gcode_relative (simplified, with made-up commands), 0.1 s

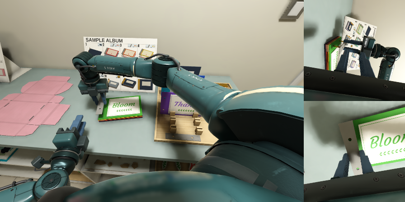R 587 -96 66, 1 0 -100, -47 -88 0, 27. L 472 5 114, 88 -46 -9, 6 -10 99, 26. Base. Head -36 44. Camera 96 -48 485, 58 -42 -70, -59 -81 0

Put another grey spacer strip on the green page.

T1 G91 G1 X0.7 Y0.2 Z-0.5 A0.0 B0.0 C0.0 S16.8
